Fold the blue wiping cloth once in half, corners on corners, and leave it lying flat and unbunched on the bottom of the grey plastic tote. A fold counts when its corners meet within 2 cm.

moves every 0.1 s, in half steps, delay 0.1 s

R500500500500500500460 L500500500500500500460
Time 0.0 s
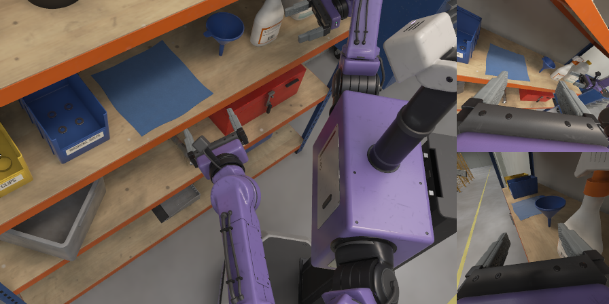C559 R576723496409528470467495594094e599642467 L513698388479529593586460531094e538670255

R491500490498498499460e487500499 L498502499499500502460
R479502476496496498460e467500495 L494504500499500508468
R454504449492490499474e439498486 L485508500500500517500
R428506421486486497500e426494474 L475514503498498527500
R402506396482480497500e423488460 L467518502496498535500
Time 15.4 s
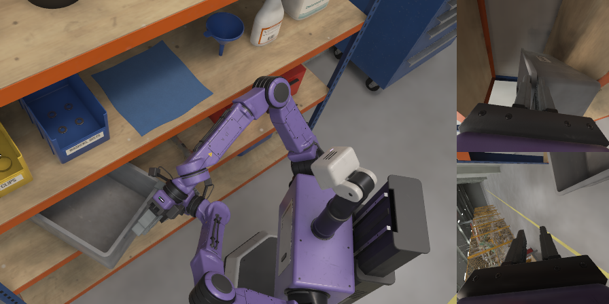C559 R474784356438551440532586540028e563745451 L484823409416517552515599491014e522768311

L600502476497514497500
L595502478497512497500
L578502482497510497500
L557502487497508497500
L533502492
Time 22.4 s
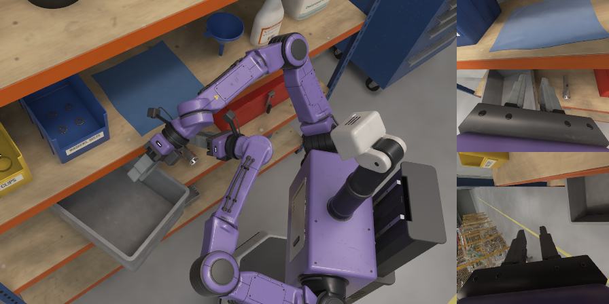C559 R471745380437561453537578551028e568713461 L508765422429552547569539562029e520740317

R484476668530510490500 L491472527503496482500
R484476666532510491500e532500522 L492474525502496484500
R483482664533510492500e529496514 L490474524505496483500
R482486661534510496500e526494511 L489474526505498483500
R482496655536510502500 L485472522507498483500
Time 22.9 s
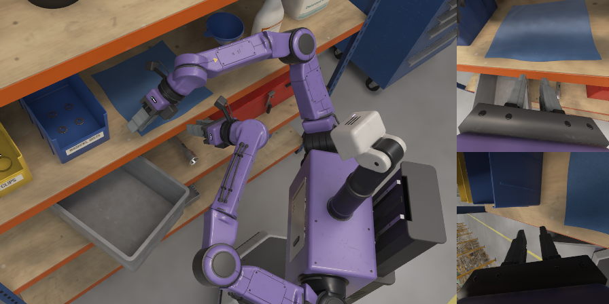C559 R468741414438573471545564563028e574715468 L507760428435560547571528564029e522740321

R485502649539510505500 L485474522507500483500
R487508644545510507500 L481474520507500483500
R488512642549512507500 L481474520507500483500
R487514639552512506500 L477474519509498484500
R487518639552512504500 L477474519509498484500
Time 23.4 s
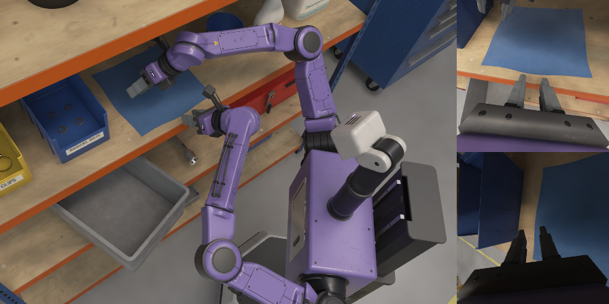C559 R465742443434575496548546575028e579715471 L503755432442565549574517565029e523741325

R486518641553512498500 L477474519509498484500
R487520639554514494500 L477472519507498483500
R486518635552514489500 L480474518507498483500
R488516625548514487500 L479476515506498485500
R490512599538510487500 L484482513505500487500
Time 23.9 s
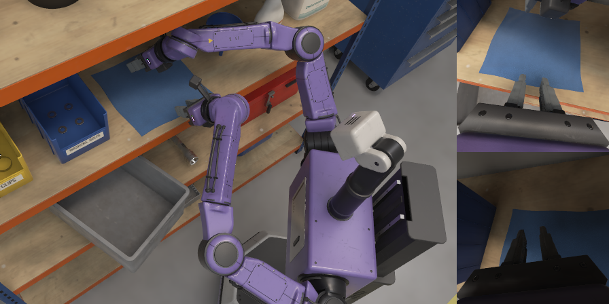C559 R462746470437573527555516582028e580714470 L499749436449569551574505567029e524742329

R492510572528508490500 L487486510504500491500
R496504542517506494500
hold
hold
hold
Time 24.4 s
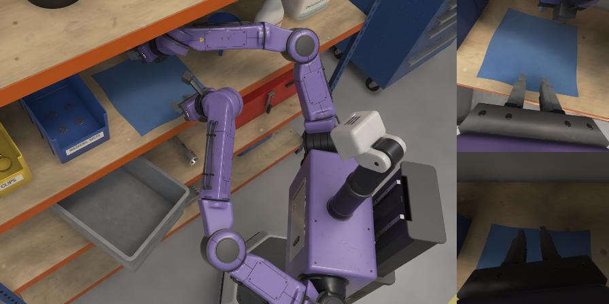C559 R461747482443571541559500581028e576713467 L497747438453571552574500567029e526741331

hold
R497506501 L497504501
R497514503 L497512503498500499500
R494526504e494502498 L495524507497500497500
R491534505502502501500 L493536508
R491540507 L492540510497500497500
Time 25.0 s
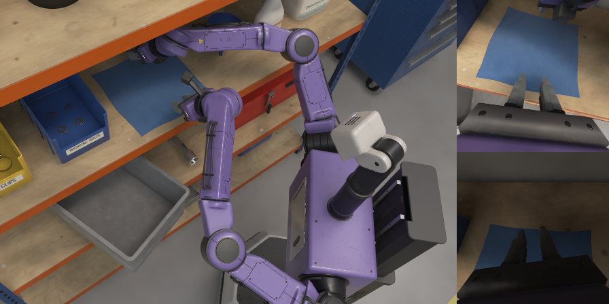C559 R461749483443571542559500581028e576713467 L496749438453571552574500567029e526742332

R491540507502504501500 L492542510497500497500
R491536507 L493536508
R493530506 L495530507
R494520504 L496520505498500499500
R497512503 L497514503
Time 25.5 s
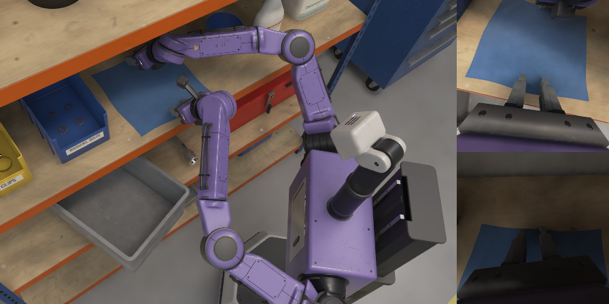C559 R459757484444570543561500579028e574714467 L495756440454573551574499567029e525745333

hold
R499506502
hold
R499506502500500500500
hold
hold
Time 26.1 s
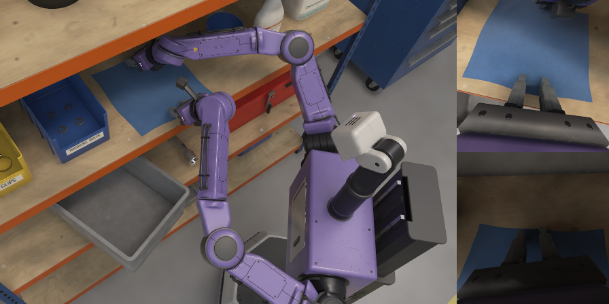C559 R459758484443570543561500580028e573715468 L495758440454573550574500567029e525746334

hold
R499506502500500500495 L497504501500500500495
hold
L498504499500500500495
hold
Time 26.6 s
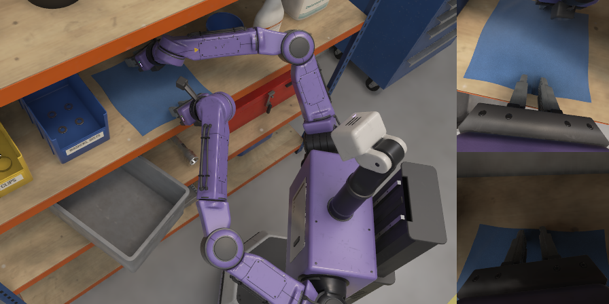C559 R459758484443569544561500580028e573715468 L495758440454573551574500567020e525746334

L499504502498500499495
L499504502
R497506501499500497495 L499504502499500497495
hold
R497506501498500499495 L497504501501500498497
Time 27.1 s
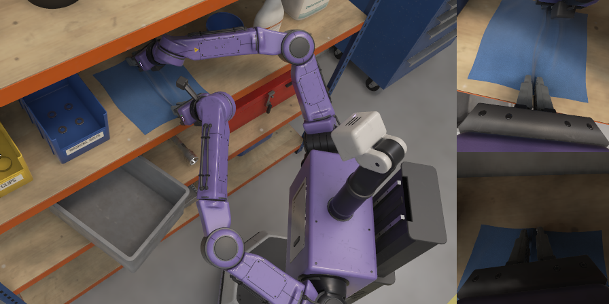C559 R459758484443570544561500580018e574715468 L495758440454573550574500567010e525746334

hold
R499506502500500500496 L497504501500500500497
hold
R497506501501500498497
hold
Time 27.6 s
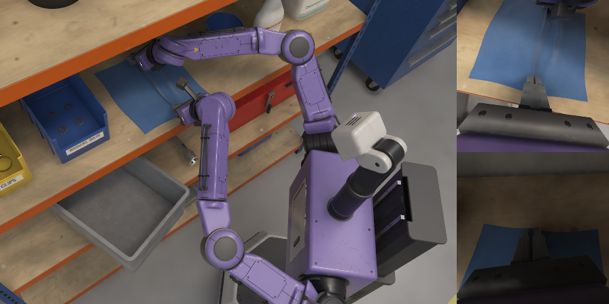C559 R459758484443569544561500580002e574715468 L495758440454573551574500567002e525746334

R497506501498500499497
L498504499498500499505
hold
R499506502500500500505
hold
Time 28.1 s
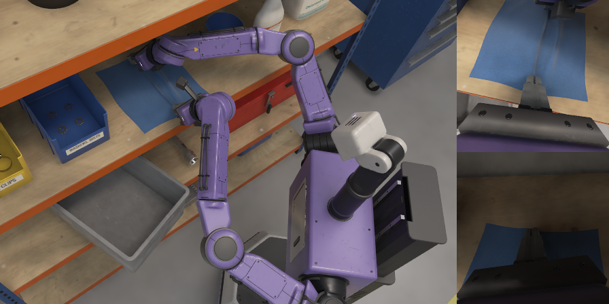C559 R459758484443570543561500580002e573715468 L495758440454573551574500567002e525746334

hold
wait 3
R498496499 L498494499502500501500
R500486496500502500500 L500484496504500500500
R501466492501502503500 L501462492508498501500
R503442486501502507500 L505442487512498503500
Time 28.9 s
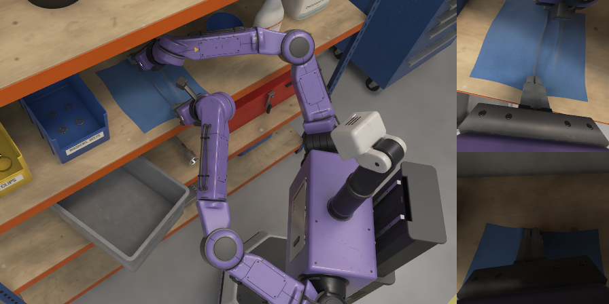C559 R459758484443570543561500579002e574715468 L494757440454573551574500567002e525746333

R507424483501504509500 L509426482514498503500
R508418481500504511500 L508420481516500502500
R508416481500504511500 L506416481516500502500
R506416481502504512500 L506416481517500500500
R506416479502504512500 L506416479519500501500
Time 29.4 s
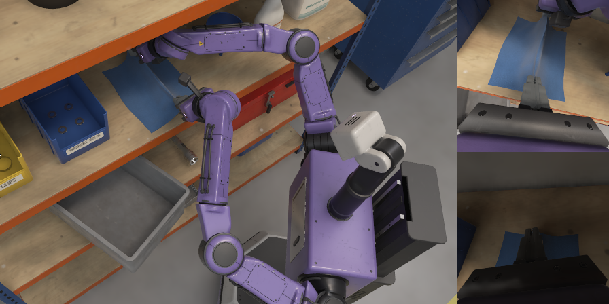C559 R460744481440566545562504578002e576711465 L495744437453567557574494567002e524742329

R507416477502502512500 L507416477519500501500
R506420474500502511500 L508420475517500500500
R505428472501500509500 L506428474515498500500
R503444476501500507500 L506444479512498498500e499490487
R503460482 L504460484509498499500e499496493
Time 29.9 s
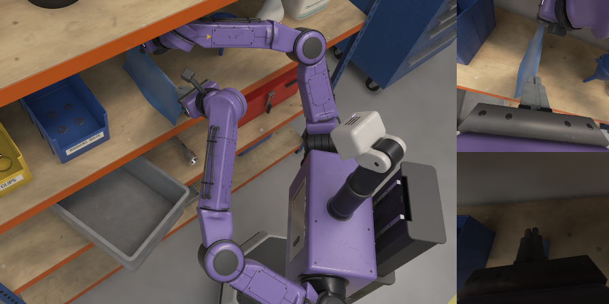C559 R461728477436561546563508577002e578707462 L497727433452559565574487566002e524738325

R501478487500500504500 L502478490
R500490496
hold
hold
hold
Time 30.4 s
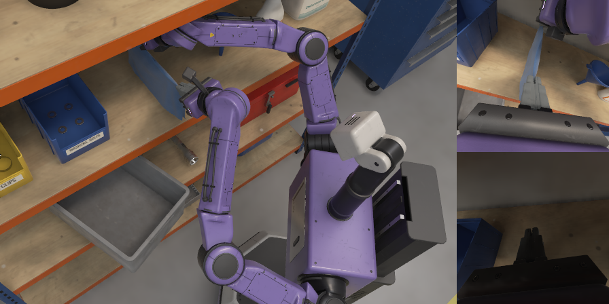C559 R461722474434559547563509577002e579706460 L497722430452557567573484566002e524737324

hold
R500498489500498500500 L503498493501500498500
R500496478500496500500 L504496484502498496500
R498492456502492501500 L508492469501496492500
R499488439502490501500 L510490454502494490500
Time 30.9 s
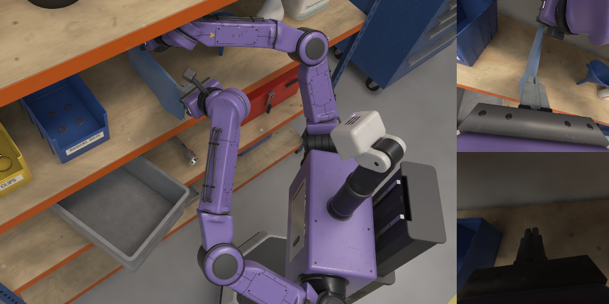C559 R461722473434559546562509578002e579706460 L497722430452557567573483567002e523737323

R499488422504486502500 L513488442501494487500
R499488413503484499500 L515490437500492485500
R498492409503482499500 L516494435500492485500
R498496409503482499500 L516496433498492484500
R496498408503482499500e498486473 L514498432498492484500
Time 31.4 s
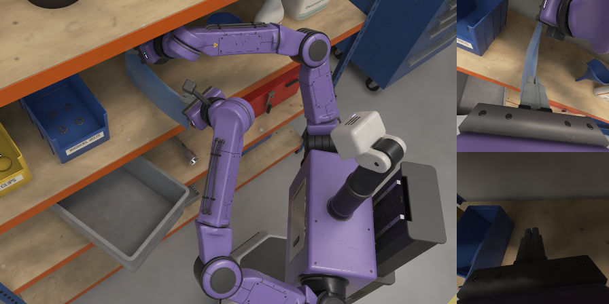C559 R461720459430558541555508583002e579704457 L500720419454560565568477570002e522736316

R496498408503482499500 L514500432498492484500
R496496408503484499500 L514500432498490484500
R498498409503484499500 L516500433497490486500
R498498409502482501500 L516498435497490486500
R498498409504482502500 L516498435497490486500
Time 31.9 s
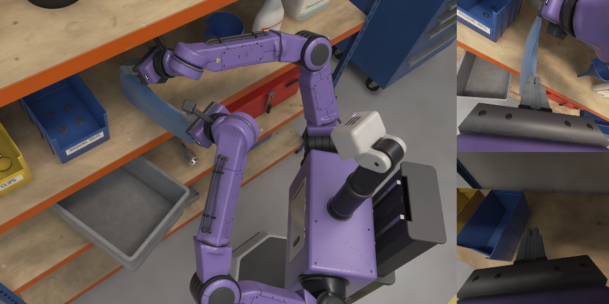C559 R460720440426558534545505589002e578701451 L503720406457566562561471574002e520736306

R498498409504482502500 L516498435498490484500
R496498408504482500500 L516500433498490484500
R496498408503482499500 L514498432497490486500
R496498408503482499500 L514498432497490486500
R498498409502482501500 L514498434497488486500
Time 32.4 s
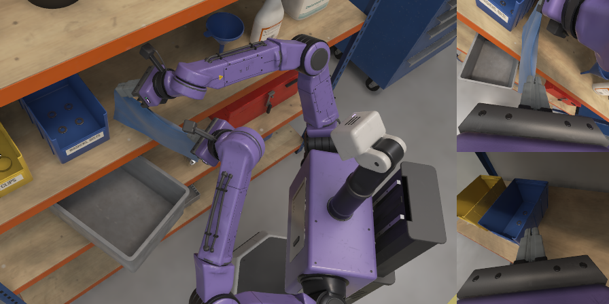C559 R460719422422557526534503594002e576700446 L506720392459571558552466578002e520735297

R499498407502482501500 L516500433497488486500
R498496409504482502500 L516500433497488486500
R498498409504482500500 L516500433497490486500
R497498412504484500500 L513498436497490486500e507502462
R497498417502484501500 L513498441498490488500
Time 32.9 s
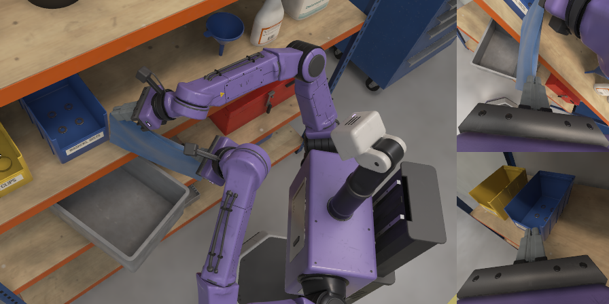C559 R459719403420557518522501597002e572700440 L509720379462575554543463582002e522734287

R499498433502488501500 L511500453497492490500
R500500452500490500500 L510500465499494493500
R500500474 L506500481498496495500
hold
R499500497 L501500498
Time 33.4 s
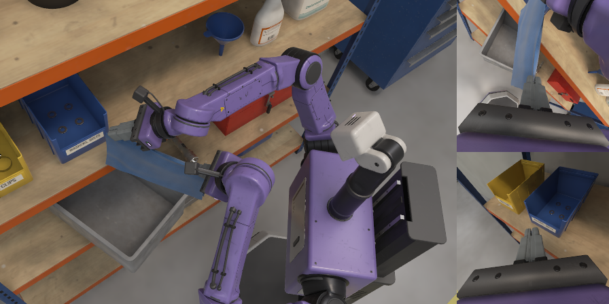C559 R459719390419557512514500599002e569700435 L511719370464578551536461585002e523735282

hold
hold
hold
hold
hold
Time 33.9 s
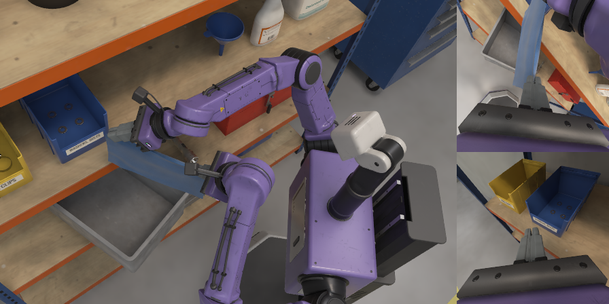C559 R459719390419557512514500599002e569700434 L511719369464578551535461585002e523735282

R500504500e504502495 L500506500e500508500
R500514500e504512495 L500514500e500516500
R500528500e504526495 L500528500e500530500
R500542500e501542498 L500540500e500542500
R498554499e500552500 L500552500e500554500
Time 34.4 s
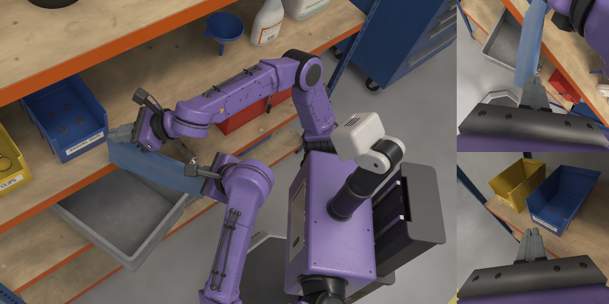C559 R459720390419557512514500599002e570701434 L511721369464578551535461585002e523736282

R498564499e499556502 L502564501e498562499
R500568500e498556504 L503568499e497566497
R500564500e501556503 L501564498e497562497
R499558502e501556503 L500560500e499558497
R500556500e500556500 L500556500e500556500
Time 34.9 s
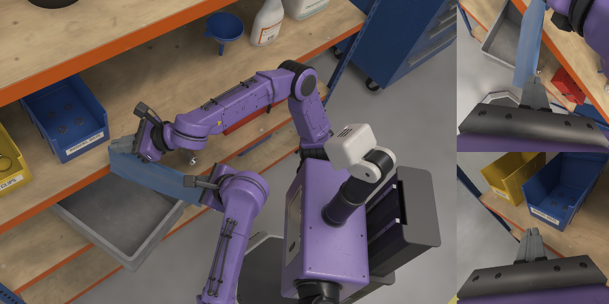C559 R459733390419557512514500599002e570712434 L511734369464578551535461585002e523748281

R500554500e500556500 L502554501e500554500
R500556500e500556500 L502554501e500556500
R500552500e500556500 L500552500e500554500
R500554500e500556500 L500554500e500556500
R500552500e500556500 L500554500e500554500
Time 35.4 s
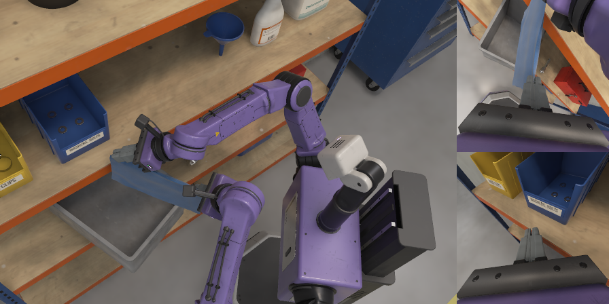C559 R459744390419557512514500599002e570723434 L511745369464578551535461585002e523760281

R500556500e500556500 L503556499e501556498
R500556500e500556500 L503556499e501556498
R500558500e500556500 L501556498e501556498
R500556500e500556500 L500556500e500556500
R499556502e500556500 L500556500e500556500
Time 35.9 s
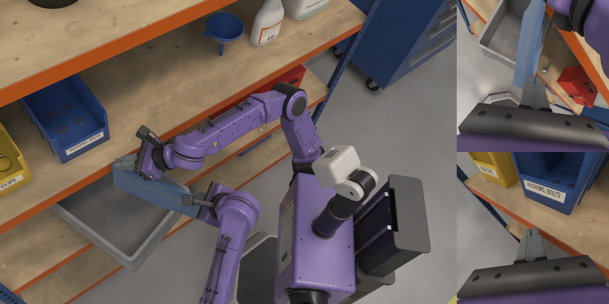C559 R459755390419557512514500599002e570734434 L511756369464578551535461585002e523771281

R499556502e500556500 L500556500e500556500
R499554502e500556500 L500554500e500556500
R500554500e500556500 L500554500e500556500
R500554500e500556500 L500554500e500556500
R500554500e500556500 L502552501e500554500
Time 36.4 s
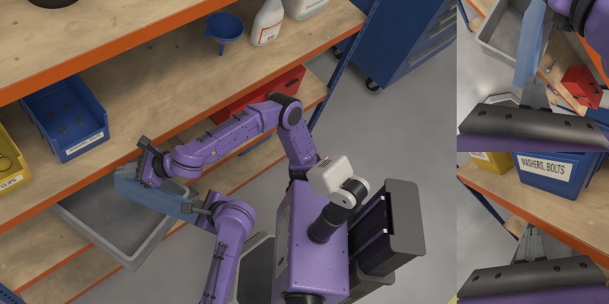C559 R459766390419557512514500599002e570746434 L511767369464578551535461585002e523782281

R500548500e499556497 L502546501e502550501
R500538500e499550497 L502536501e503540503
R500524500e499534497 L500524500
hold
hold
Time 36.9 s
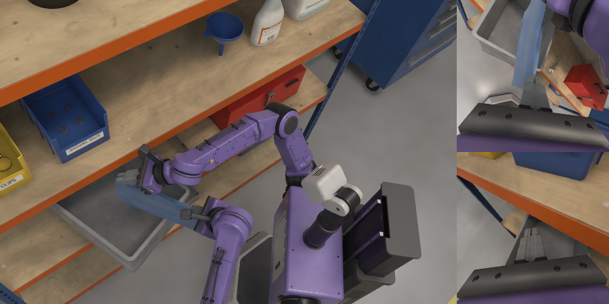C559 R459775390419557512514500599002e570756434 L511776369464578551535461585002e523791282

L503502499
hold
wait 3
R498500499
R493502495504496502500 L494502498
R485504490509492504500 L488506493
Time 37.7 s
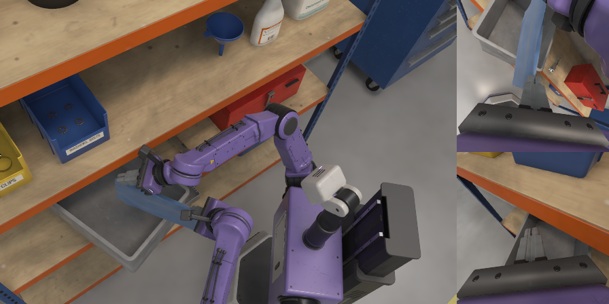C559 R459776390419557512514500599002e570756434 L511777369464578551535461585002e523792282

R469512476521484506500 L473512482499498497500
R450518463533474509500 L454520470
R434526450544466514500 L436526461497498497500
R422532442552460515500 L425532457497498497500
R415540448552460517500 L420540459493498497500
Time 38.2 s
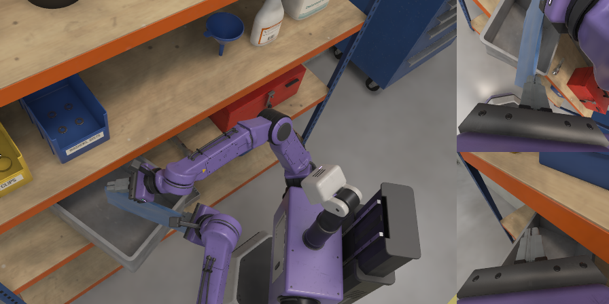C559 R451779384415551510500482598002e565759430 L503780365465579550534461586002e523794278

R414548461548464515500 L417550466491498496500
R419558482536474512500 L418560480488498497500
R428566503524482510500 L423566493488500497500
R433570520513490505500 L429570504486500497500
R440570532 L435572512486502497500
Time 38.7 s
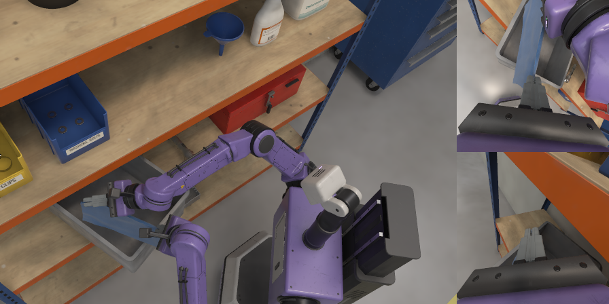C559 R435790378409542504483455588002e554766424 L487790360466583544532466588002e522800275

R443572539 L437574518484502496500
R447572541 L439574518486502497500
R446572543 L440574519485502494500
R446574543 L440574519487502495500
R446572543500502500500 L440574521485502494500
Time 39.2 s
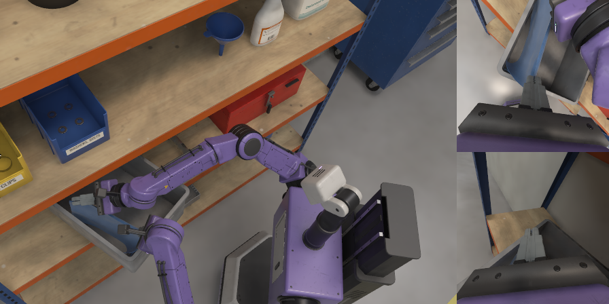C559 R424804386409542504482454587002e547774426 L474805363469588536533474591002e520803279

R447574541 L440576521485504494500e485524543
R449572542500502500500 L442574522485504494500e488520545
R450574544498502499500 L444576521487504495500e488520547
R453572546497502497500 L448576522487504495500e489518547
R459572548493504495500 L455574527489504495500
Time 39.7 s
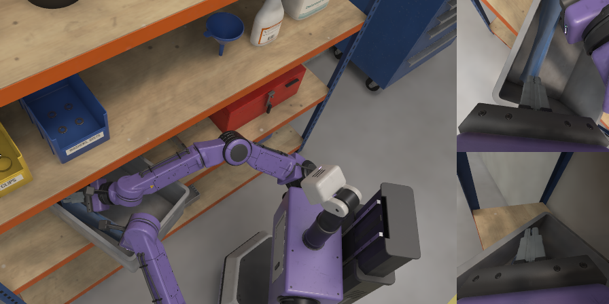C559 R414819394410543504483454587002e540785426 L462820367473592529534481592002e517807287

R469568550489508491500 L468570532490504494500
R483566553484512487500 L483566536491504494500
R495562554479516483500 L499558540496506494500
R508556555476520479500 L512552544498506495500
R519552555473522476500 L524548548498506495500
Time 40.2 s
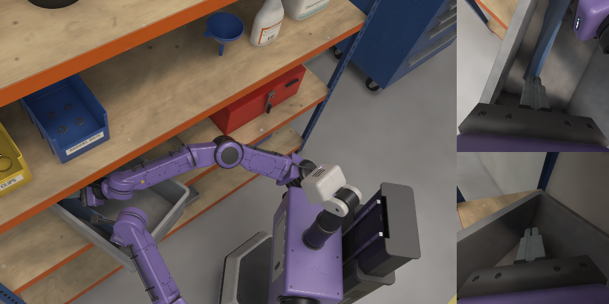C559 R409833403414551506485464592002e535795428 L456833374477594525536485592002e515811297

R525552555471524475500 L529546551500506496500
R529550555471526475500 L535546551500508496500
R529550555472528473500 L535544551500508496500
R530548553472530473500 L537544552500508494500
R532548554472530473500 L537542552500506494500
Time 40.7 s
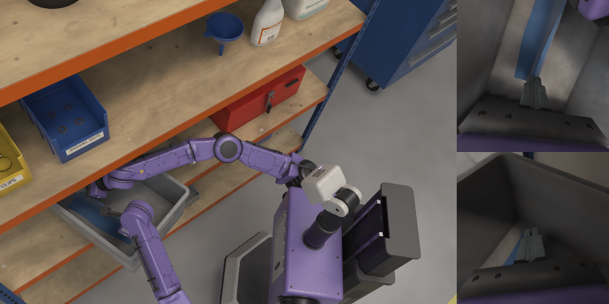C559 R414843414425566508497485599002e535797434 L462843384481595525540484590002e515815302

R532550554472530473500 L537542552500506494500
R532548554474532474500 L535542551500506496500
R531548551476532475500 L536542549500508496500
R531546551477532476500 L534542548
R528540544480528479500 L530536542500506496500
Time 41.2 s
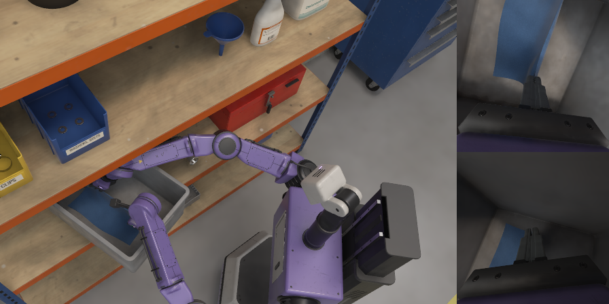C559 R421853425440579509517502599002e535801439 L468851394485595526543482588002e515820308

R521530534485522483500 L523528533
R514520523490516487500 L517516522501504498500
R508510512494508493500
R503502503 L507504505500502500500
hold
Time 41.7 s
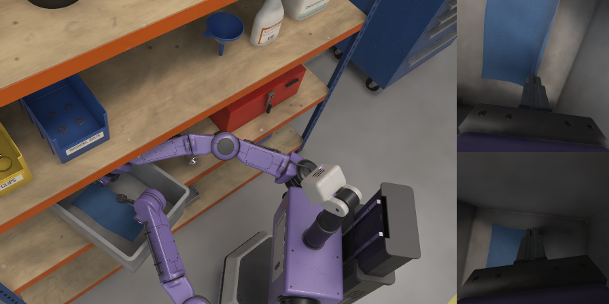C559 R424859430449586509530508595002e535804440 L472856399487595527545481587002e516822311

hold
hold
R500498500500500500526 L502498501500500500532
hold
hold
hold
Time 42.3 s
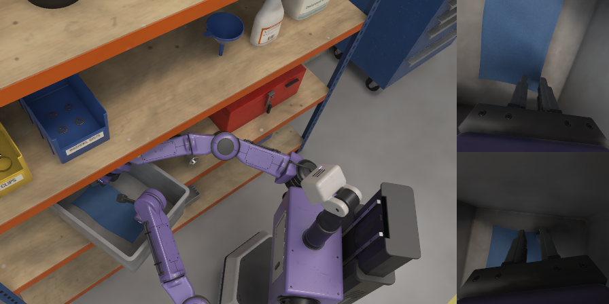C559 R424859431449586509530508595028e535804440 L472856399487596527545482587034e516823311

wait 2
R501496498 L500498500
R500488496500496504500 L500488500502502501500
R499474491501492509500 L499474497505502504500
R499452487503482519500 L495448496510504508500
R498432478505472526500e533450546 L493426495512506513500
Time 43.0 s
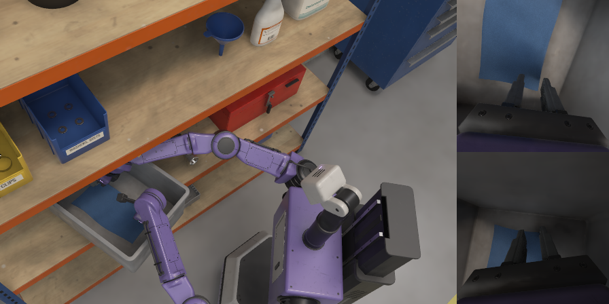C559 R424857430448585508528508596028e535803441 L472855399487595527546481587034e516822311

R501416472504466532500e539444553 L490408492515506517500
R500406468503462536500 L492398493516508519500
R502402468500460537500 L490394492518506520500
R501400466500458537500 L490392492517508522500e500476474
R505402465498458538500 L492392493516508524500
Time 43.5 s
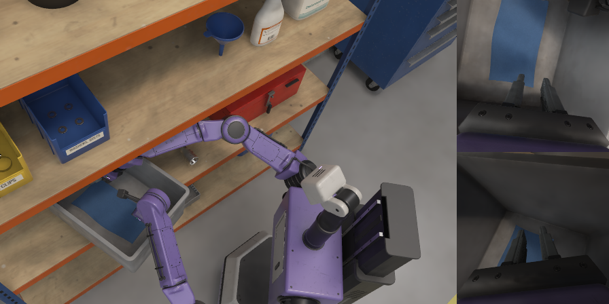C559 R424841425431572497505509599028e542793451 L471837398478590537552478583034e515817306

R512404464496458537500 L499396493513512527500
R533414462496458535500 L516406493508516533500
R554426457497460529500 L534420496501524539500
R582446451501462524500 L557442497494530547500
R603462449503464519500 L574460500485536552500
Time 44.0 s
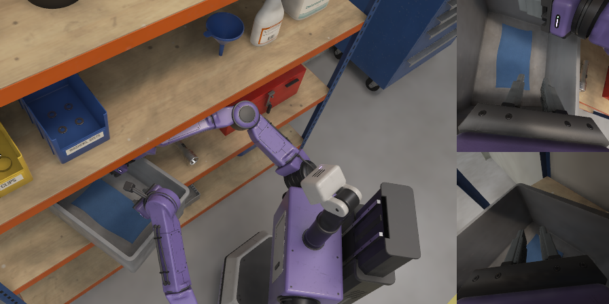C559 R428823418419553474474507596028e550791463 L472817397465581547563483576034e515812300

R619478447505464515500 L586478500477538556500
R622484448506466511500 L592484501471538555500
R624486449504468510500 L591490500467538556500
R622486450504470510500 L591492500465536555500e511456489
R617480457504476510500 L584496502465536555500
